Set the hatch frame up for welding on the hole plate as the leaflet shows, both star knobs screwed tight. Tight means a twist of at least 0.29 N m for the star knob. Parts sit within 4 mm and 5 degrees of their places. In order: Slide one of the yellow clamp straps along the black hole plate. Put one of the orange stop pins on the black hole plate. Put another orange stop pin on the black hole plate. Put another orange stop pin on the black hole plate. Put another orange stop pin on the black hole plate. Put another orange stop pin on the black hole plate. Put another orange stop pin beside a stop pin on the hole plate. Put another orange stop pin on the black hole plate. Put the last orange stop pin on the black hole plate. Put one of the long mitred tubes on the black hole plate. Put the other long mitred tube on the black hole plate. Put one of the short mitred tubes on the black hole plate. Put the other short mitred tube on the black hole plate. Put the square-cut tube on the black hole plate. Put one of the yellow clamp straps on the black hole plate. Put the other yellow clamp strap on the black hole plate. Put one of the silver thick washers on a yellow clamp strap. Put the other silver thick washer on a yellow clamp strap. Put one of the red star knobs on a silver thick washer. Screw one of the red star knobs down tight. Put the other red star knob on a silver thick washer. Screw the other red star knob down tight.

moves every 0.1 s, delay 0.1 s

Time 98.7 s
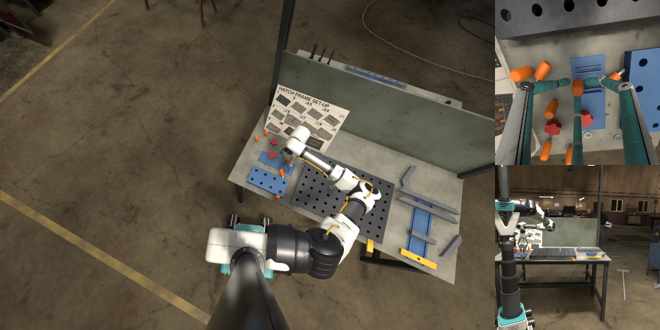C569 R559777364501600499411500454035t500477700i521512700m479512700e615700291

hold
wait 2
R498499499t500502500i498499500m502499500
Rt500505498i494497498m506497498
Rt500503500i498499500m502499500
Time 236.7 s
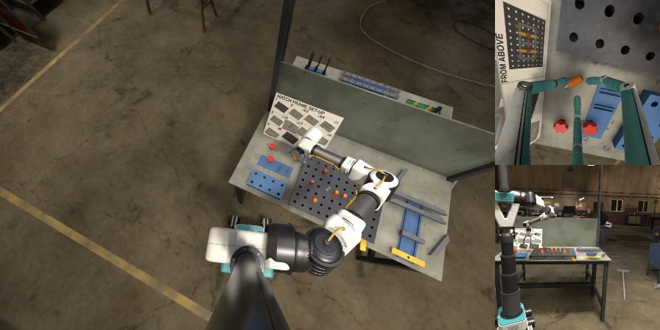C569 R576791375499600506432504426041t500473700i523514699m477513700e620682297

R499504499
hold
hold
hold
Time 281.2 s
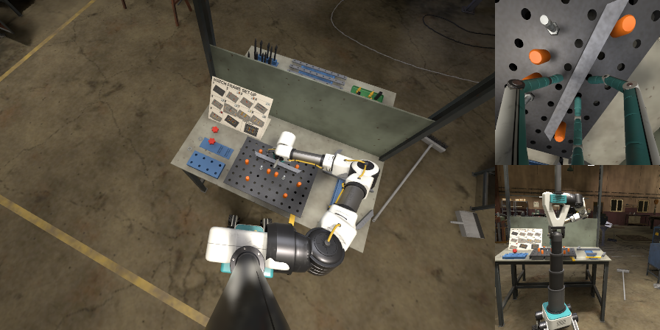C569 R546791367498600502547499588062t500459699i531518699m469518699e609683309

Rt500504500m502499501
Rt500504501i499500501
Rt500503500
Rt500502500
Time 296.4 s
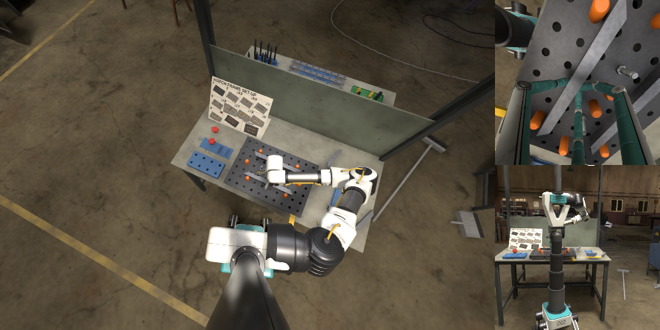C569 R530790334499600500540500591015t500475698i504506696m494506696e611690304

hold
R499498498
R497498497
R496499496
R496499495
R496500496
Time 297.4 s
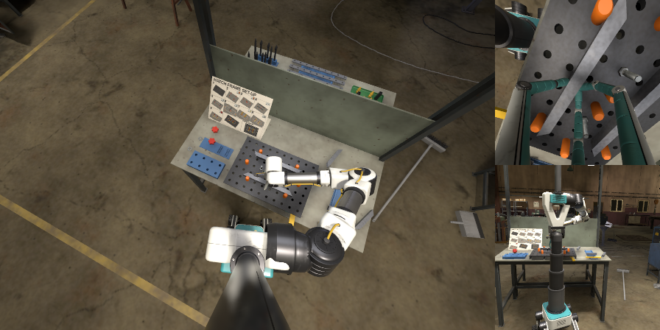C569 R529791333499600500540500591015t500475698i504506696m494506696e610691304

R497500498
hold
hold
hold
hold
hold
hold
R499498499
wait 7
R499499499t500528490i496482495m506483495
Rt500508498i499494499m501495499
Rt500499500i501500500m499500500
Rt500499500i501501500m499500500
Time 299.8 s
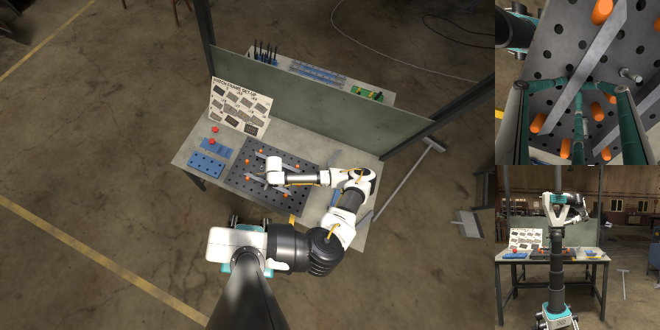C569 R529791333499600500540500591037t500466698i516512698m483512697e610691304

Rt500496501i515506502m487506502
Rt500502501i503501501m497501501
Rt500504500
Rt500504500
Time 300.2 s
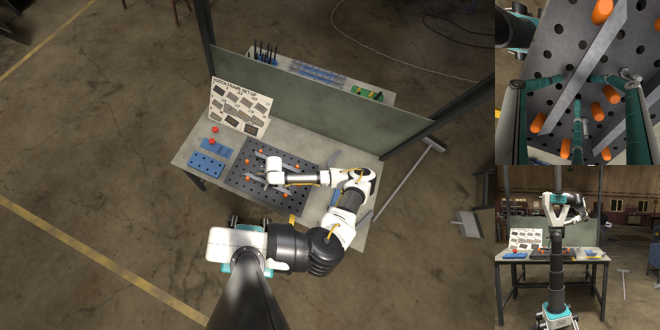C569 R529791333499600500540500591059t500462700i530518700m470518699e610691304

hold
hold
hold
R499492499
R499484499501499500500
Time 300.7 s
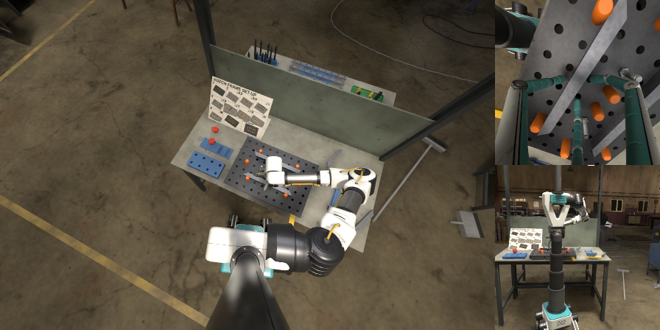C569 R530791333499600500540500591057t500465699i530518700m470518699e611691304

R499472500
R501464500
R510463504500496500500
R521467510500491500500
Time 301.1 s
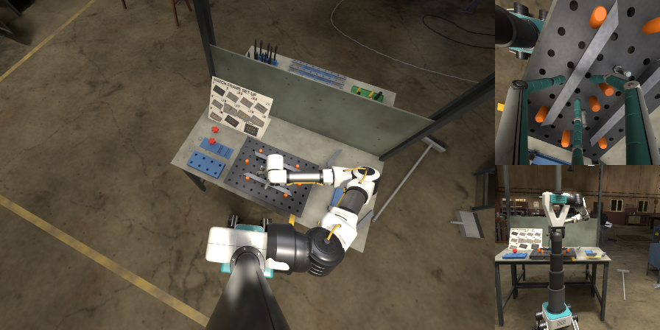C569 R530782334499600501540499592057t500465699i530518700m470518699e612688304

R535478515499486500500e525471486
R546487519499482500500t500499500i501500500m499500500
R554493522500480499500
R558495523500478499500
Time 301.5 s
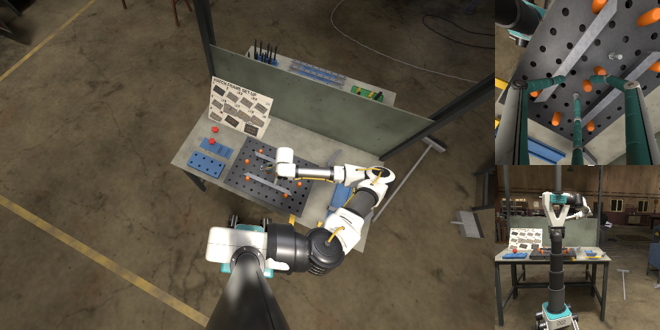C569 R542776339499600500525500597057t500465699i530517700m470517699e619679300

R559496523500478499500
R560497523500478500500e521478476
R559499524500477500500
R558500526500477500500
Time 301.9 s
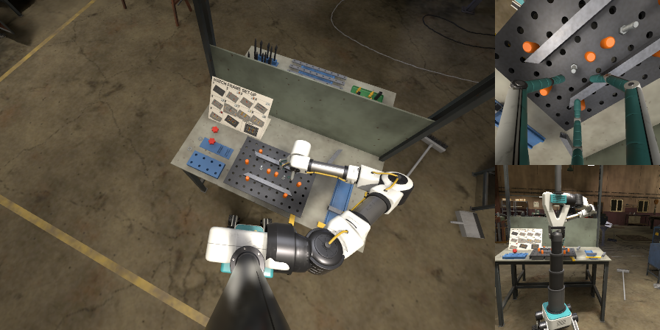C569 R563775348499600500497500600058t500464699i531517700m469517699e628671291

R557502527500477499500
R557501527501478499500
R558500526501478499500
R559498525501478499500
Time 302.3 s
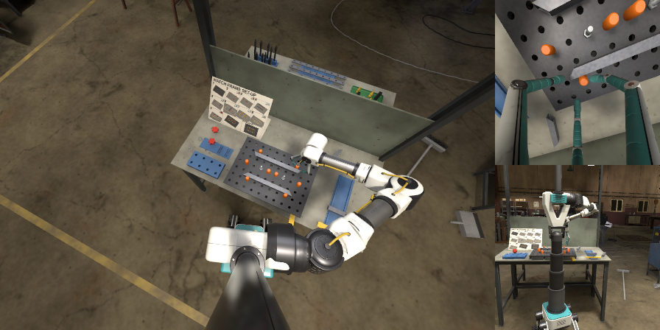C569 R580776356499600500475500597058t500464699i531517700m469517699e630669288

R560498525500477499500e504492496
R561499525500477499500t500499500i501501500m499501500
R562500525500478499500
R563501523500480500500
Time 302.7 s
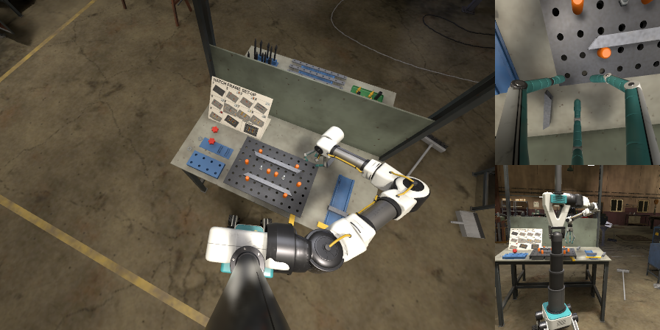C569 R602776365499600499448500586059t500464699i531518700m469518699e632665286

R562505522500482500500
R559508522501484499500e493504512
R555510520501486499500
R549511518501488499500
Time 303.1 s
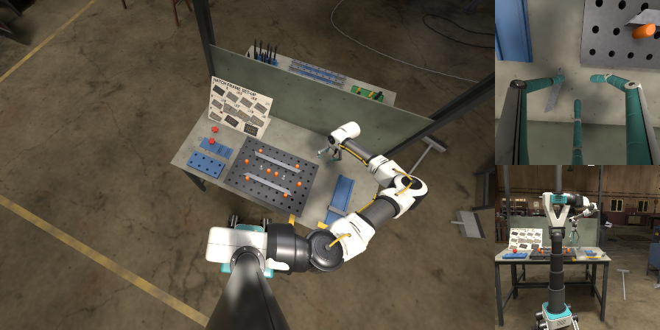C569 R620778372499600499434500576060t500464699i531518700m468518699e630666287

R540514513501491499500
R530518509501493499500
R519521505
R510522503
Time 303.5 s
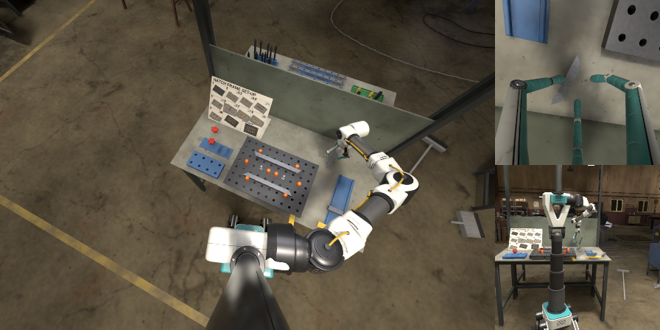C569 R633784377499600500427499568060t500464699i531518700m468518699e626670293

R504520501500499499500
R501516501
R500510500
hold
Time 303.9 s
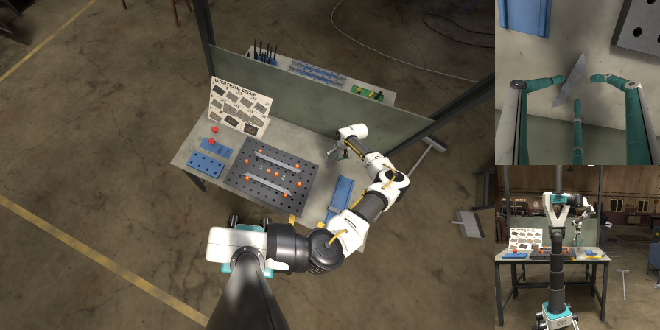C569 R635790377500600499426500567060t500464699i531518700m468518699e624674295

hold
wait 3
R498498498
hold
R498497498
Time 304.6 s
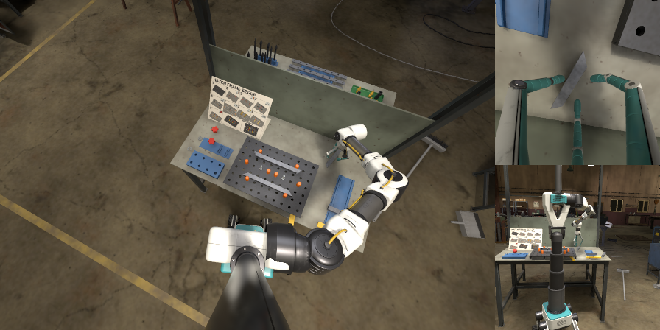C569 R635791378500600500426500567060t500464699i531518700m468518699e623674295

hold
hold
hold
R499504498
R500510498
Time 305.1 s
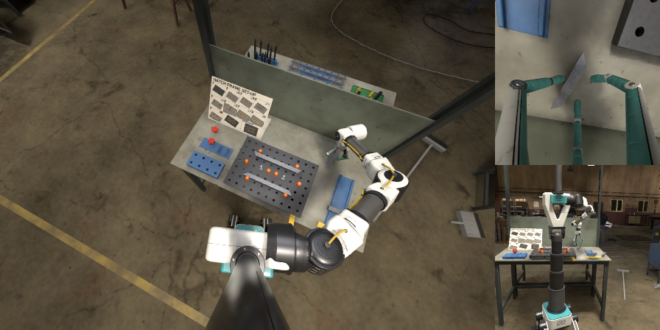C569 R635791377500600500426500567060t500464699i531518700m468518699e624674295

R500516497e490510510
R500519497500501500500i499500500
R499519497t500505499i494496499m506496499
R498517498t500502500i499499500m502499500
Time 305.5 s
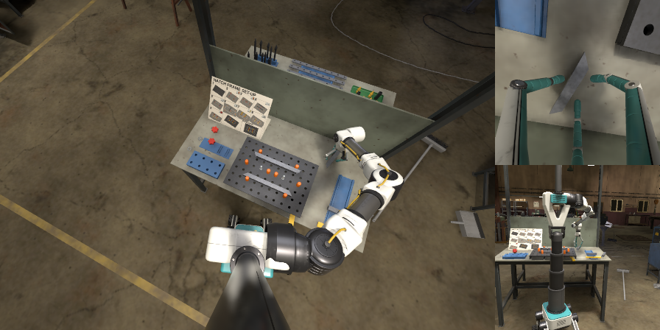C569 R635797377500600499426500568060t500464699i531518699m468518699e622676297

R498514498t500506499i493496499m507496499
R498511498t500499501i502501501m498501501
hold
hold
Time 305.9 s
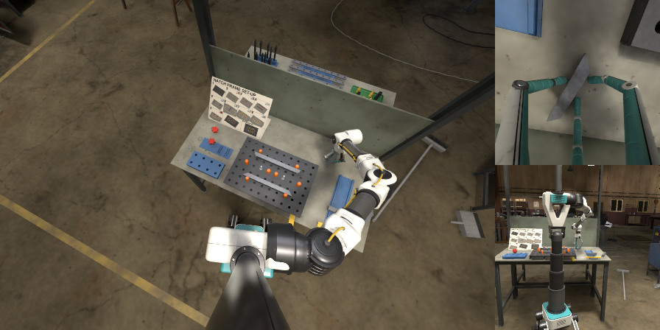C569 R635802377500600499427500568053t500467700i528516700m471516700e619680298

Rt500499500m499501500
hold
Rt500506500i495497500m505497500
Rt500505500
Rt500505500i495497500
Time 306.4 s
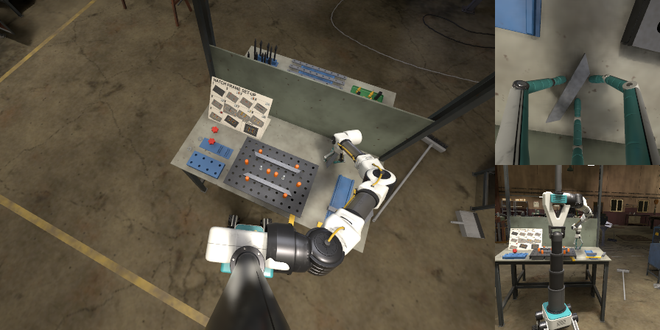C569 R635803377500600499427500568050t500469700i527516700m473516700e619680298

Rt500506500i495497500m505497500
Ri495497500m505497500
Rt500501500i495497500m505497500
Ri495497500m505497500
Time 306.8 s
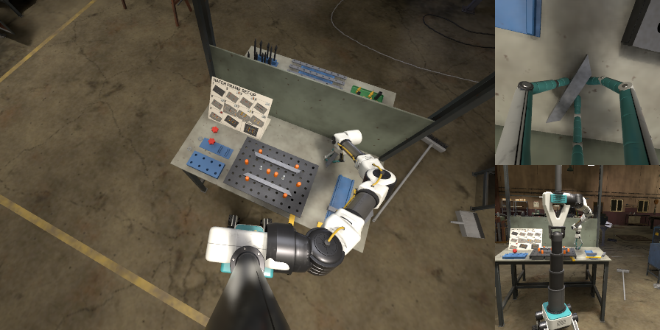C569 R635803377500600499427500568036t500475700i521512700m479512700e619680298

Ri495497500m505497500
Ri495497500m505497500
Ri494497500m505497500
Ri494496500m501499500
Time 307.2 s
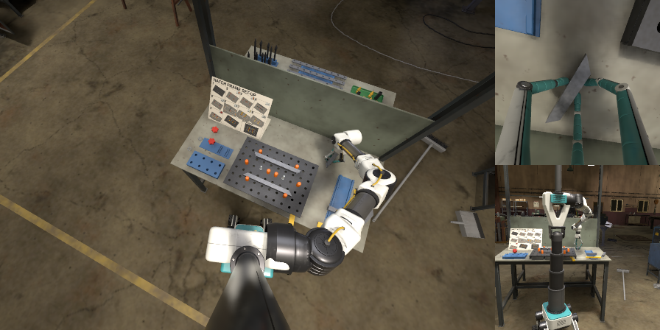C569 R635803377500600500427500568029t500473700i515509700m485509700e619680298

Ri494496499
Ri494496499
Ri494495499
Ri494495499
Ri494495499
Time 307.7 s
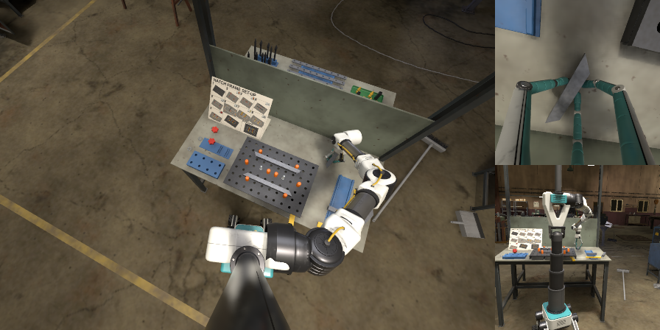C569 R635803377500600499427500568025t500472700i510507701m485509700e619680298

Rt500510497i489492495m511494496
Rt500525492i473483485m529484487
Rt500538485i460474473m542476476
Rt500541484i463471473m535475478
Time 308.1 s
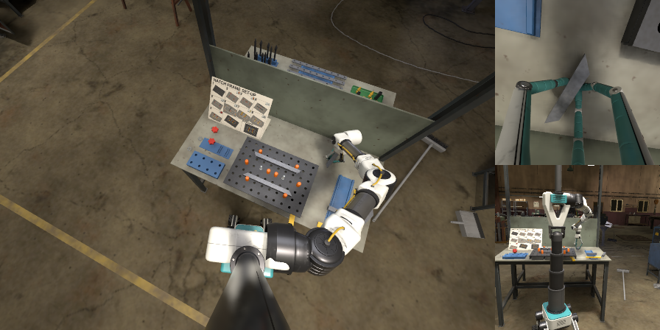C569 R635803377500600499427500568015t500474699i502506698m494506697e619680298

Rt500540484i464470474
Rt500538485i464469474m533474479
Ri465468473m533473478
hold
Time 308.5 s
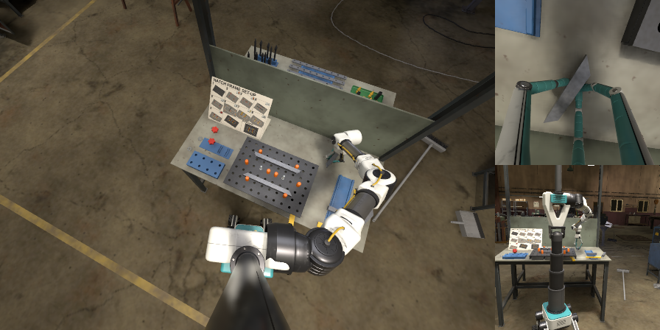C569 R635803377500600499427500568014t500475698i501507698m494506697e619681298

Ri466468474
hold
Ri467467474m532473479
hold
hold
Ri468466474m531473479
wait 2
R499495499i469466475m530473480
R499494499
R499492499
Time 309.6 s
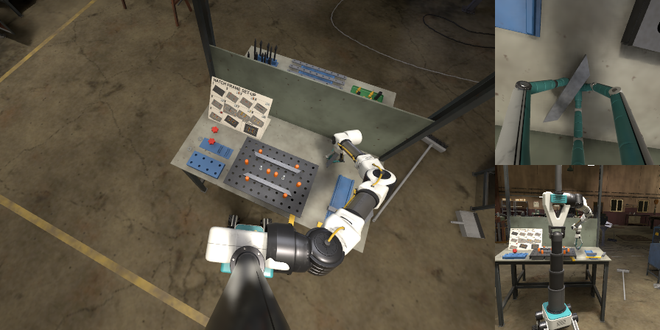C569 R635803377500600499427500568013t500474698i501505698m494505697e619680298

R499491498i470465476m529473481
R499489499
R498488499i471465476m528474481
R498488500
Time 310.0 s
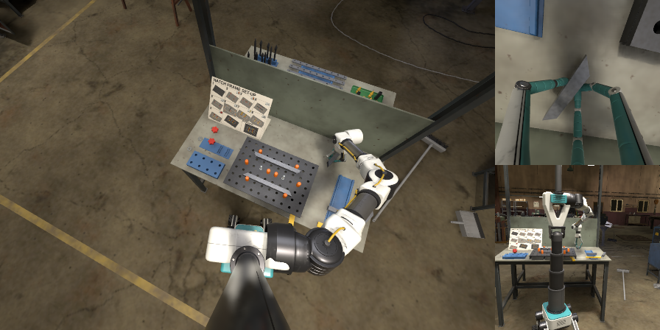C569 R635800377500600499427500568013t500473698i501505698m493504697e620679298

R498489500i473465476
hold
Rt500541484i473464476m527474482
hold
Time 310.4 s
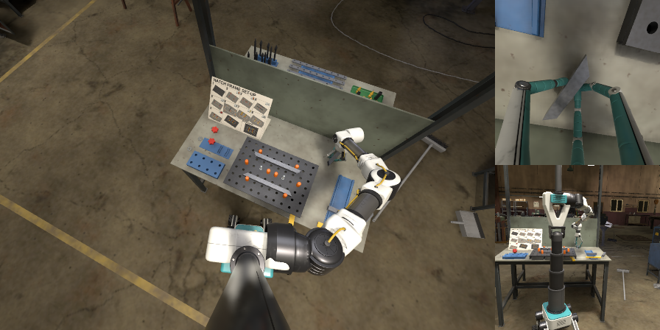C569 R635798377500600499427500568013t500473698i501505698m494504697e621678297

Ri474464477
hold
Ri475463477m526474483
R498493498
R497487498
R497478498i475464477m524474483
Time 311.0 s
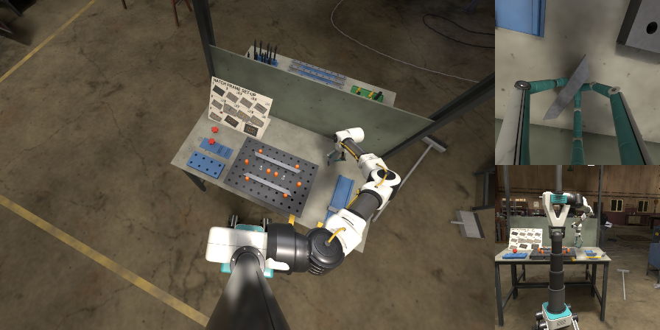C569 R635798377499600499427500568013t500473698i501504698m494504697e621678297

R496469497
R495462495
R493456494500499500500e514478489
R486457490500498499500
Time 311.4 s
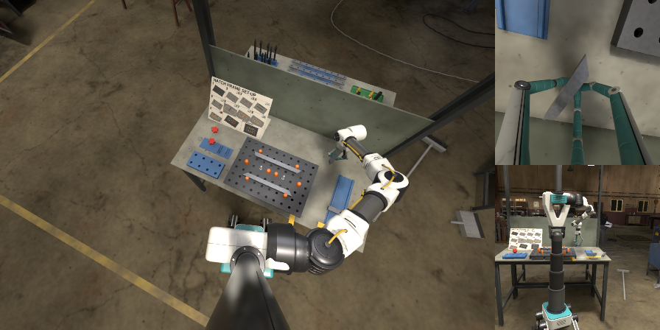C569 R634790377500600500427500568013t500473698i501504698m494504697e624673294

R476461486500496499500i476464478m523473484
R466470480500494499500
R458479477501491499500
R452485474501490499500
